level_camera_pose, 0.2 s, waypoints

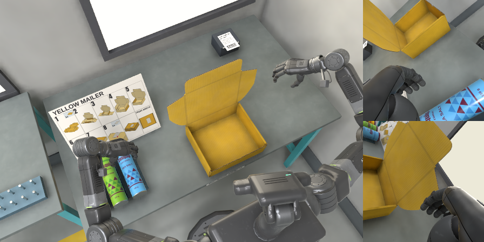R 385 1039 725, -17 98 5, -93 -17 32, 60, tips 15 9 124, 21 84 125, 4 84 126, -12 85 122, -28 87 109. L -279 1154 437, -6 100 -3, -89 -7 -44, 76, tips 15 -1 124, 21 -92 125, 4 -92 125, -13 -93 122, -27 -94 107. Base. Camera 2112, -3 88 47, 100 4 0
R596760431483598505407483532060t500500500i500500500m500500500r500500500l500500500 L430788359494600497411493456076t500500500i500500500m500500500r500500500l500500500 B500500500

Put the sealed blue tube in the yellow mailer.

R596760431483598505407482532060m500499500 L430789359494600497411493456076
